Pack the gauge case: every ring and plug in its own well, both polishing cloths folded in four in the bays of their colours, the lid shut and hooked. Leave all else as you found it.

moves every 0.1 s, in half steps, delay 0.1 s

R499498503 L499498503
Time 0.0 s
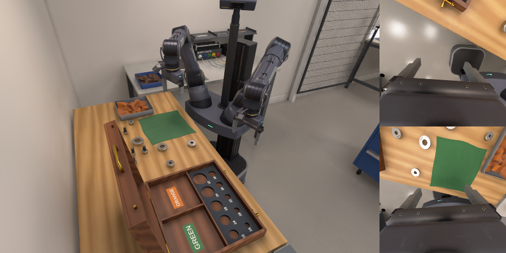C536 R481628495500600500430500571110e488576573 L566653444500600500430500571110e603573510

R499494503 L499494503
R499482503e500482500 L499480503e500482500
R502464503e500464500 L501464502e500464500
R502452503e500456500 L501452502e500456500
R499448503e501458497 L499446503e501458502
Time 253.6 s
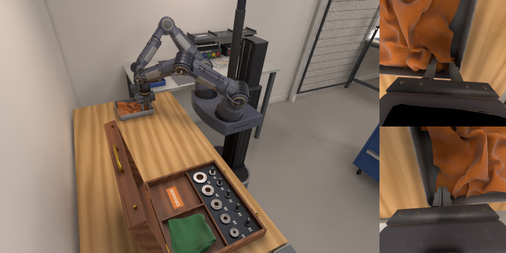C536 R422685571501600497409500459001e465573611 L436684540499600503591500541033e495588500

L500502500
hold
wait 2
L502502499
L502506499
L502506499
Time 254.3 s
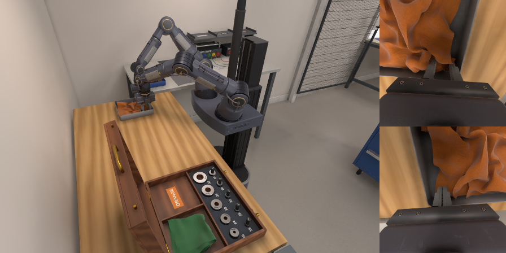C536 R422685571501600497409500459001e465573611 L435685540498600503591500541033e495589501

L504508500
hold
L502506499
hold
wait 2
L503506498500500500495
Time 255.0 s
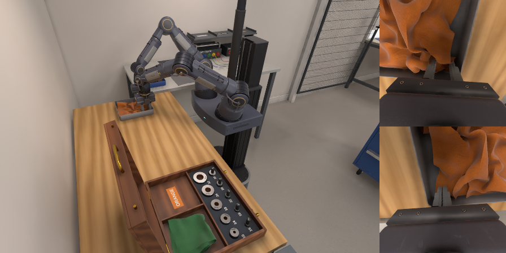C536 R422685571501600497409500459001e465573611 L435685540499600503591500542033e495589501

hold
hold
hold
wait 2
L503506501500500500495
hold
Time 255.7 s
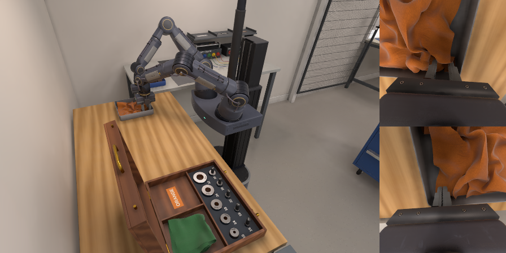C536 R422685571501600497409500459001e465573611 L435685540499600503591500542024e495589501

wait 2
L502506499501500502495
hold
L503506498500500500500
hold
L503506498500500500495
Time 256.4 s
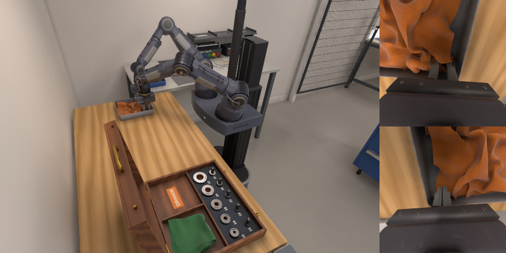C536 R422685571501600497409500459001e465573611 L435685540498600503591500542019e495589501

hold
hold
hold
L502506499500500500495
hold
hold
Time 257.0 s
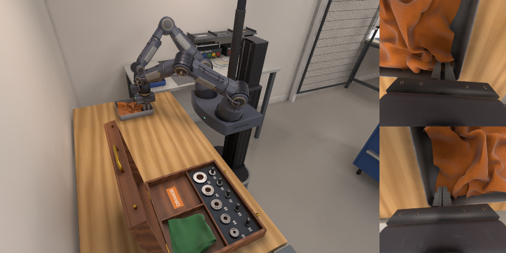C536 R422685571501600497409500459001e465573611 L435685540498600503591500542009e495589501

hold
L504506500500500500497
hold
L504506500500500500504
hold
L504506500500500500495
hold
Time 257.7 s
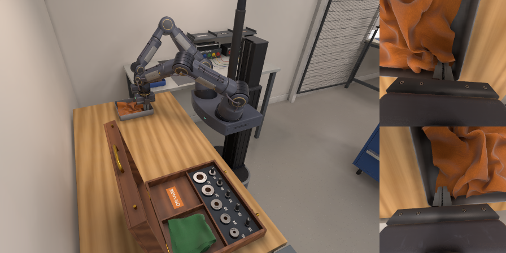C536 R422685571501600497409500459001e465573611 L435685540498600503591500542003e495589501

hold
hold
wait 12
R502502499 L503504498
R502496499 L503498498
R503488498 L502492499
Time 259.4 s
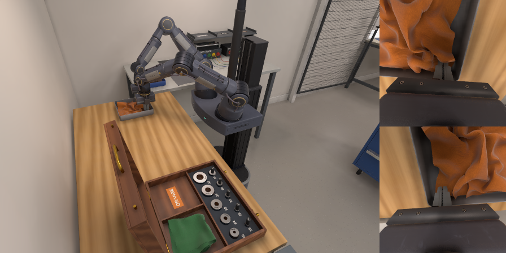C536 R422685571502600497409500459001e465573611 L435685540498600503591500542002e495589501

R503480498 L503482501
R502476499 L504476500
R502498499 L502500499
R504510500
L502504499
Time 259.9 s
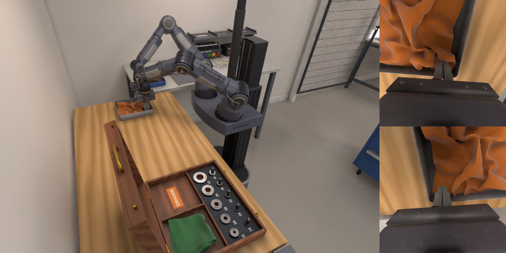C536 R423682571501600497409500459000e467571611 L435683540498600503591500542002e495588501

hold
hold
R502498499500500500509
R499500498
R499500498500500500527
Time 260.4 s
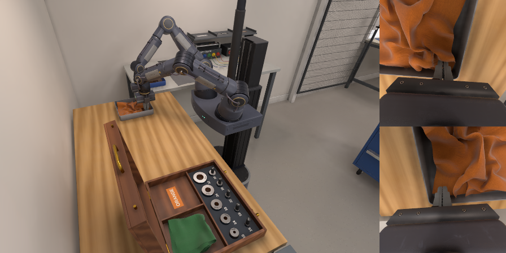C536 R423683571502600497409500459000e466572611 L435683540498600503591500542002e495588501

R500500500
R500500500500500500517
R499500498
R499498498
hold
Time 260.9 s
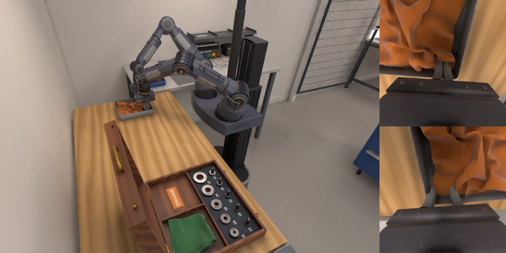C536 R422683571502600497409500459034e466572611 L435683540498600503591500542002e495588501

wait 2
R502500499
R502504499
R502506499
R503504498
R503504498
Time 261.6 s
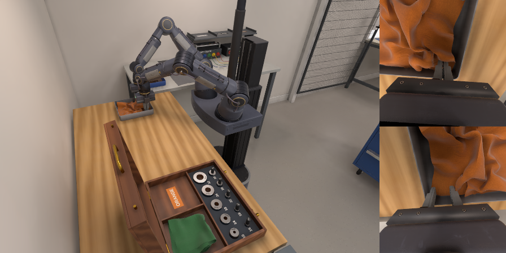C536 R421684571502600497409501459034e465573611 L435683540498600503591500542002e495588501

R502506499
R503506501
L502500499
hold
hold
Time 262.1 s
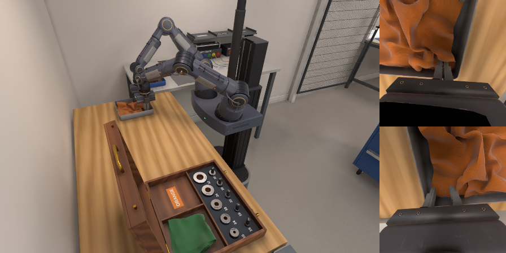C536 R421685571501600497409500459034e465573610 L435683540498600503591500542002e495588501

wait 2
R503506501500500500494
hold
R504504500
hold
R504504500502500499496
hold
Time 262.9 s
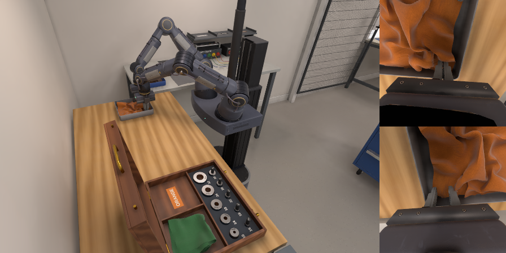C536 R421685571501600497409500459024e465573610 L435683540498600503591500542002e495588501

hold
hold
R503504501499500498495
hold
hold
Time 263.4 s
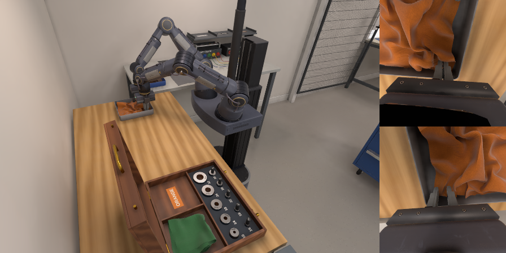C536 R421685571502600497409500459020e465573610 L435683540498600503591500542002e495588501

hold
R504506500500500500495
hold
R504504500
hold
R504504500499500498496
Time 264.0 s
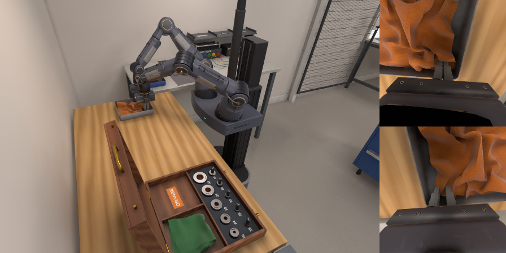C536 R421685571501600497409500459015e465573610 L435683540498600503591500542002e495588501

hold
hold
hold
R506504501502500499497
hold
R503506501
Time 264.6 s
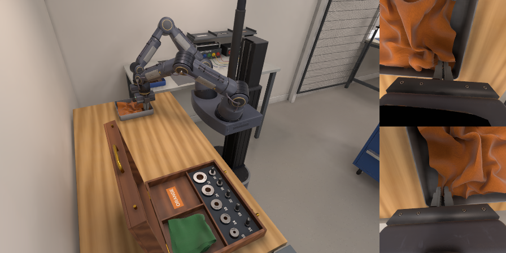C536 R421685571501600497409500459007e465573610 L435683540498600503591500542002e495588501

hold
R504504500500500500495
hold
hold
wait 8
R503498501 L502490499
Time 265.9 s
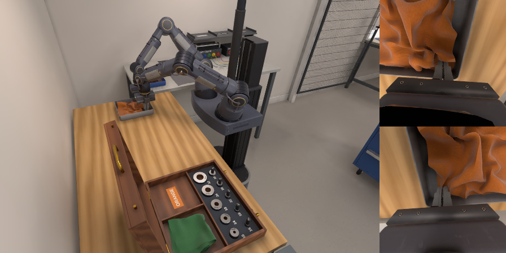C536 R421685571501600497409500459002e465573610 L435683540498600503591500542002e495588501

R503488501 L502482496
R500472500 L502470496
R497458499 L503462493
R496450500 L501454490
R494446501 L499450487
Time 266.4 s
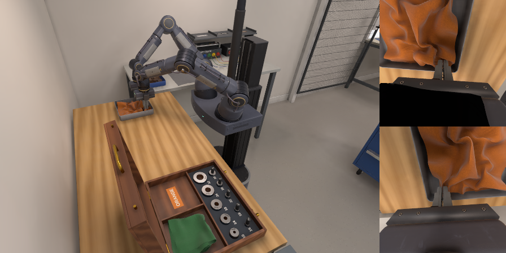C536 R421677571501600497409500459002e468570612 L435675539498600503591500542002e498584499

R491446501 L496450486
R489446502 L496452486499500498500
R486446504 L494450483
R487450506 L495450484
R484452505501500502500 L496450482
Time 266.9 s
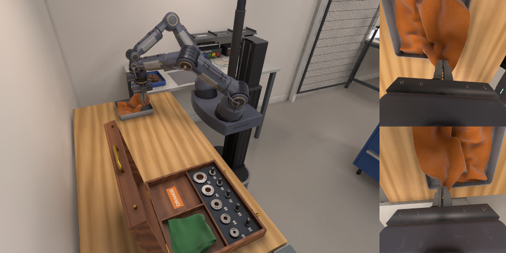C536 R417663572501600497409500459002e473567614 L433661535499600503591500542002e501581498

R484450505 L496448482
R488452503 L499450484497500499500
R488452503503500501500 L500452486
R490450504 L501452487
R495448503 L503452489
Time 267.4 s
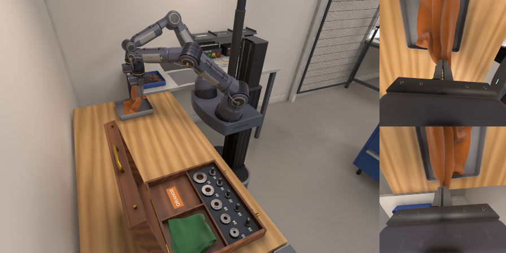C536 R412649574500600498409500459002e475565614 L432648530499600502591500542002e504577497

R498446501 L502450492
R500446500 L501448494
R500446500 L503448493497500499500
R500448500 L506450494
R502448499503500501500 L506446494
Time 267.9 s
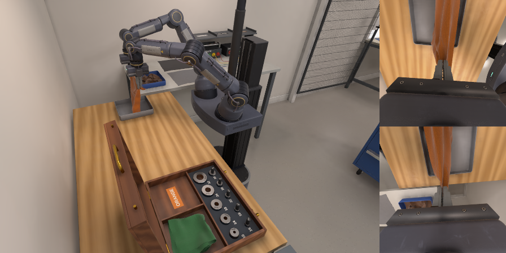C536 R412636574500600498409500459002e478563614 L432635529499600501591500542002e505575499

R502448499 L506446494
R502446499 L506446494
R503448501 L505450492
R503452501 L505454492
R503460501 L505462492
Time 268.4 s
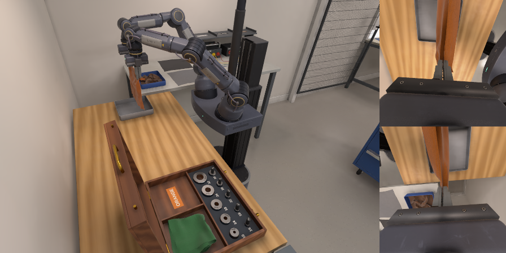C536 R412621573500600499409500459002e480561613 L433620528499600501591500542002e506574502

R501472502 L505472492497500499500
R501482502 L505482492
R501490502503500501500
hold
L504500495499500498500
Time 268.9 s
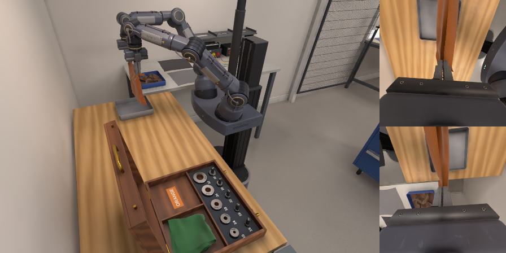C536 R412616573500600499409500458002e480561613 L433616527499600501591500542002e506574503

R502500503
hold
hold
hold
hold
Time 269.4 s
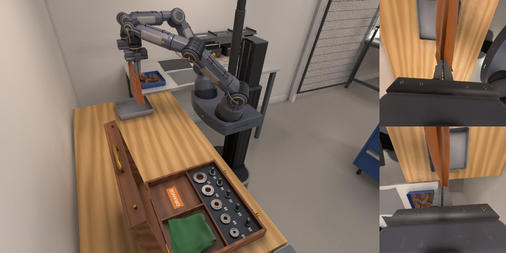C536 R412616573500600500409500458002e480561613 L433615527500600501591500541002e506574503

hold
R512500497 L514502492
R524498490 L527504486
R539498480501500502500 L545504477
R553500472 L557504471
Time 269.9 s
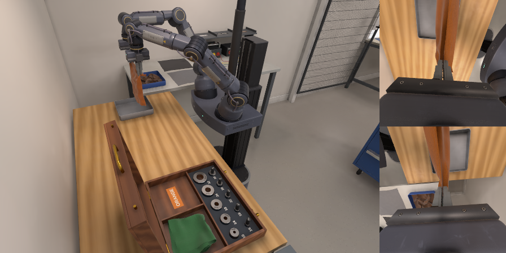C536 R415616572500600500409500458002e481560613 L436616526500600501591500541002e508572501

R563500465 L565502464
R567502460 L569504459
R567504456 L566506454
R564504455 L562508452
R563506454 L563508449
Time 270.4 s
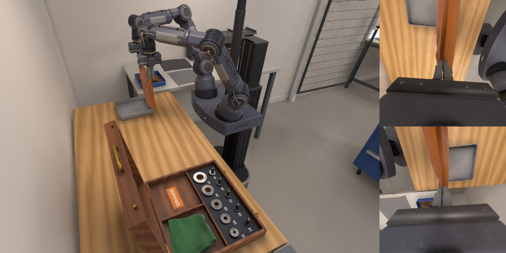C536 R432617561500600500409500458002e489557614 L453617515499600501591500542002e525562489

R565506453 L566506447
R563506454 L565504450
R560508453 L565504450
R560510453 L564504448
R562510452 L564504448
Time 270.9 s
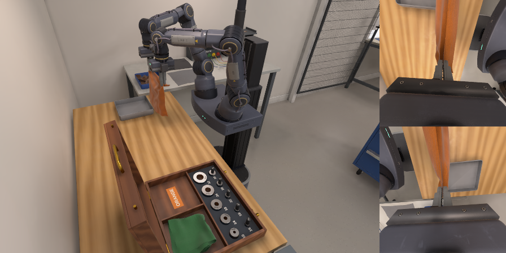C536 R448619547500600500409500458002e492555613 L470619502499600501591500542002e544556481

R564508451 L564506451
R565508453 L562508452
R566512454 L563510454
R565514457 L565512457
R566516459 L565518457
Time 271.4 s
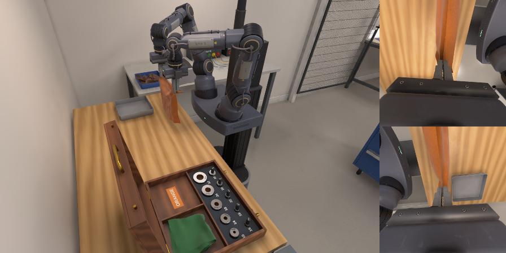C536 R467622533500600500409500458002e492554606 L488622487500600501591500542002e566553480

R566520459 L565520457
R567522460 L564520460
R567522463 L564518462
R558520468 L556514469
R549518472 L549512472
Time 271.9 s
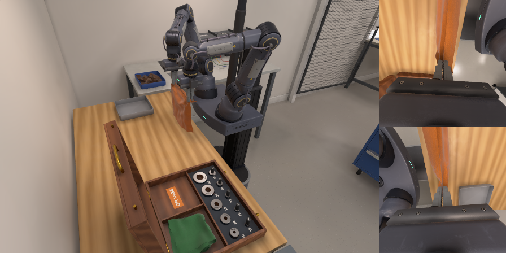C536 R484627522500600500409500458002e492554598 L505627477500600501591500542002e581553485

R535512481 L534510479
R521508489 L520506487
R512506497 L511502495
hold
hold
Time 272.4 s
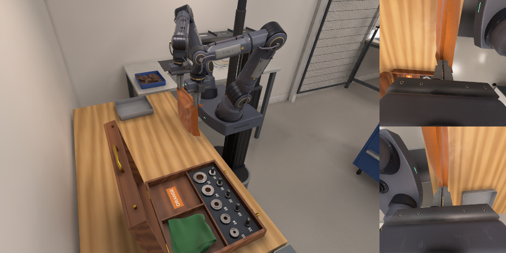C536 R489629518500600500409500458002e492554595 L510629473500600501591500542002e585553487

hold
hold
hold
hold
hold
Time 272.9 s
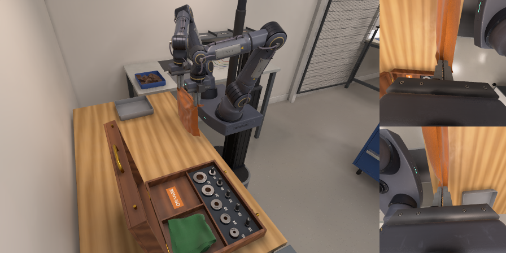C536 R489629518500600500409500458002e492554595 L510629473500600501591500542002e585553487

hold
hold
hold
hold
hold
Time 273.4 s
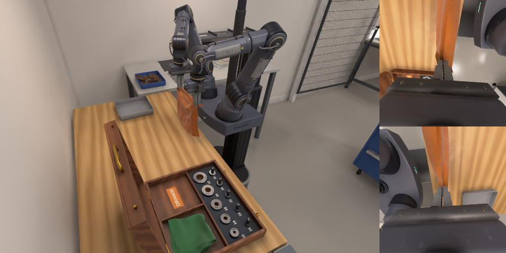C536 R489629518500600500409500458002e492554595 L510629473500600501591500542002e585553487

hold
hold
hold
hold
R501504502 L503506501
R501512502 L502514503
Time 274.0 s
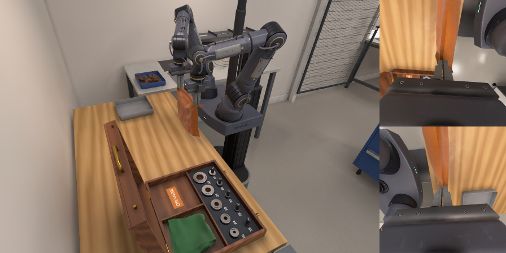C536 R489629518500600500409500458002e492554595 L510629473500600501591500542002e585553487

R497520499 L500522504
R494526499 L499528503
R488530496 L496534500
R481530493 L490536499
R478526490 L483534496498500501500
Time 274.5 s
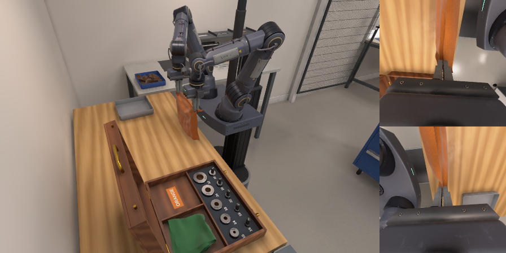C536 R487636517500600500409500458002e490555593 L509637473500600501591500542002e583553486

R476524492 L480530494
R478526490 L479528492
R479526492 L478528490
R478528490 L476528489
R475526490 L476526489
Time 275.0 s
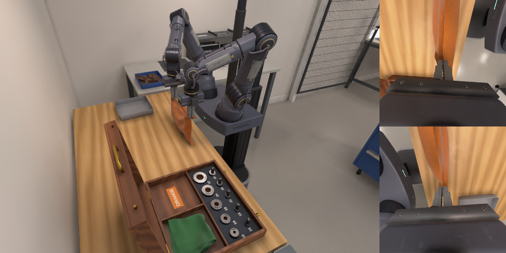C536 R480644514500600500409500458002e486558588 L503646471500600500591500542002e574553481

R475526490 L476526489
R478526490 L478526490
R478526490 L478526490
R476526492 L475526490
R475526490 L473526491
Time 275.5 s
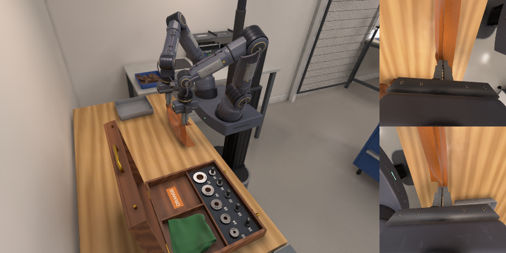C536 R472653510500600500409500458002e481563582 L495654467500600500591500542002e562555476

R475524490 L476524492
R475522490 L475522490
R473522491 L474522488
R473518491 L474522488
R474518488 L474522488
